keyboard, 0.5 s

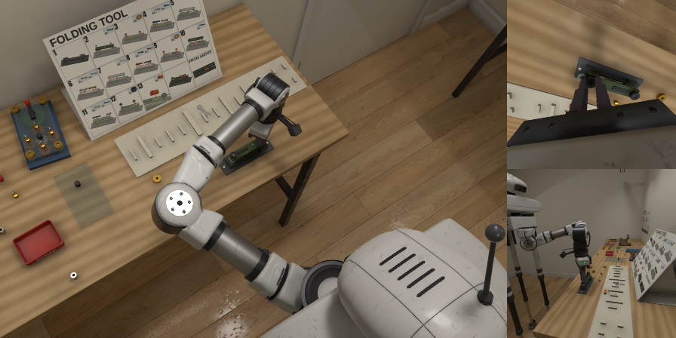R 143 1230 682, 0 100 0, -39 0 -92, 15. Base. Camera 2143, 9 90 43, 100 -10 0

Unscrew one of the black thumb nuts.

> q53 z14
